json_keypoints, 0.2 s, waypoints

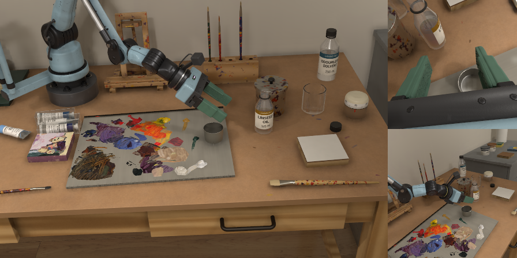R 512 138 90, 68 43 -59, 53 -85 0, 67. Camera 1205 -619 753, -60 56 -58, 71 70 -6
{"arm": {"points": [430.2, 85.9, 161.1, 488.8, 174.5, 90.3, 535.3, 100.6, 90.1]}}

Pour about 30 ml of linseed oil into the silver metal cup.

{"arm": {"points": [420.2, 122.9, 140.6, 494.9, 212.2, 88.3, 536.0, 135.2, 88.4]}}
